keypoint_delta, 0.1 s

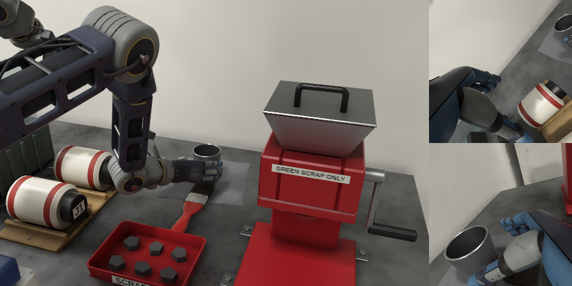R -30 500 882, 28 34 90, 95 0 -30, 81, tips 13 -10 103, 18 89 104, 3 90 105, -11 90 102. L -326 270 805, 0 100 0, -30 0 -95, 81, tips 13 10 103, 18 -89 104, 3 -89 105, -11 -90 102. Camera 580, 0 45 89, 100 -1 0

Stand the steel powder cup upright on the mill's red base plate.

R508510524499500499499500499t500500500 L500500500500500500500500500
